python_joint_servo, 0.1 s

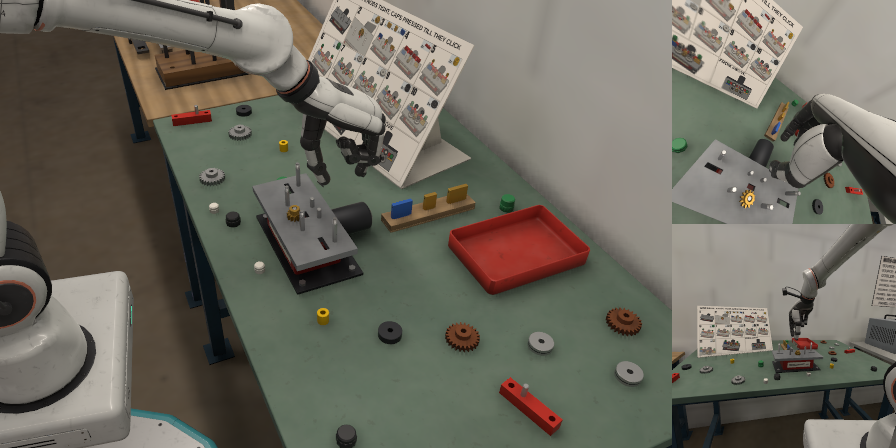R joints -20 -5 119 -20 35 8, 564 180 147, 0 0 -100, 98 18 0, 27, tips 21 33 176, 21 100 179, 8 62 106, -14 57 94, -30 56 85. Torso joints 392. Base. Camera 358 -676 755, 17 75 -64, 98 -22 0
arm.servo_j([-0.344, -0.085, 2.071, -0.354, 0.611, 0.143])
arm.gripper.move(0.027)
arm.move_thumb(0.021, 0.033, 0.176)
arm.move_index(0.021, 0.100, 0.179)
arm.move_middle(0.008, 0.062, 0.106)
arm.move_ring(-0.014, 0.057, 0.094)
arm.move_little(-0.030, 0.056, 0.085)
torso.move(0.392)
base.move(0.000, 0.000, 0.000)

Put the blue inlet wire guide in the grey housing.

arm.servo_j([-0.326, 0.015, 1.977, -0.337, 0.579, 0.131])
arm.move_thumb(0.021, 0.033, 0.177)
